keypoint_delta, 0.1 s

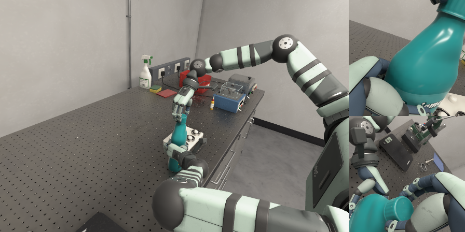R 64 374 676, 0 100 0, -60 0 -80, 36, tips 13 12 104, 20 60 105, 6 62 105, -8 34 55. L 66 500 671, 22 34 91, 97 1 -24, 56, tips 13 -9 105, 17 -78 107, 3 -76 106, -10 -76 103. Camera 620, 5 48 88, 100 -9 0

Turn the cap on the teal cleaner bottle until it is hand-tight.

R500500501496500493506500506t500508500i500497500m500496499r500501499 L500500500486501504515501497t500467492i500507501m501516498r500506500
